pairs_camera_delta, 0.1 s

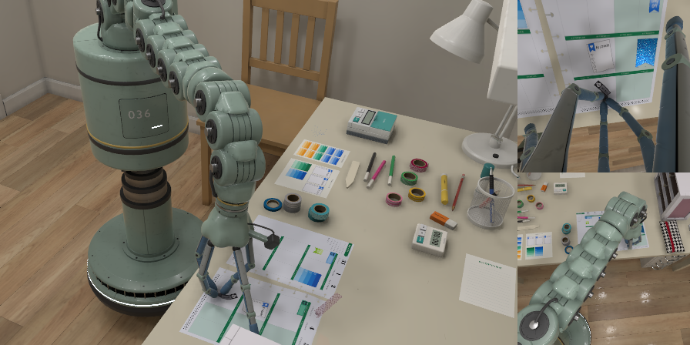R -79 233 1035, -15 86 49, -97 -3 -23, 7, tips 0 -9 191, 138 -45 165, 6 8 192, -6 8 191, -136 -44 168. Camera 807, 4 -81 -58

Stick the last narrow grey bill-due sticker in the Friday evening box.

position x=+0 y=+1 z=+1 rotation rx=+0.1 ry=-0.1 rz=+0.2 grip=-1 thumb thumb_x=+0 thumb_y=-1 thumb_z=+0 index index_x=+0 index_y=+0 index_z=-1 middle middle_x=+0 middle_y=-1 middle_z=+0 ring ring_x=+0 ring_y=+0 ring_z=+0 little little_x=-3 little_y=-1 little_z=-4
